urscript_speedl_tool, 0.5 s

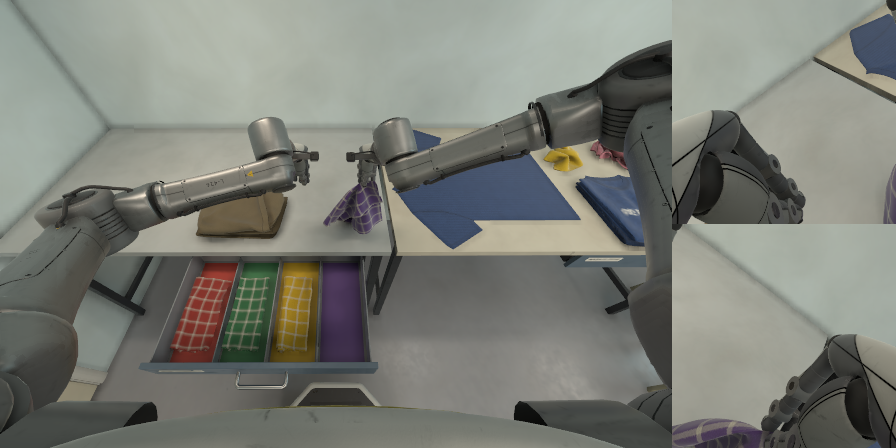R 82 497 556, -5 100 1, -9 -2 100, 0, tips 17 40 135, 26 53 135, 6 58 136, -11 51 132. L -94 497 556, 7 100 1, -8 2 -100, 0, tips 18 -46 134, 25 -54 135, 7 -53 135, -11 -55 131. Base. Head 0 52. Camera 1552, 0 79 62, 100 0 0

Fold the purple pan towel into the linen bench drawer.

speedl(in_tool([-0.001, -0.001, -0.001, 0.00, 0.00, 0.00]), a=5) # right
rq_move(255) # right
set_thumb([0.000, 0.000, 0.000]) # right
set_index([0.000, 0.000, 0.000]) # right
set_middle([0.000, 0.000, 0.000]) # right
set_ring([0.000, 0.000, 0.000]) # right
speedl(in_tool([0.001, 0.001, -0.001, 0.00, 0.00, 0.00]), a=5) # left
rq_move(255) # left
set_thumb([0.000, 0.000, 0.000]) # left
set_index([0.000, 0.000, 0.000]) # left
set_middle([0.000, 0.000, 0.000]) # left
set_ring([0.000, 0.000, 0.000]) # left
set_base([-0.053, 0.138, -0.297])
set_head([0.00, 0.00])
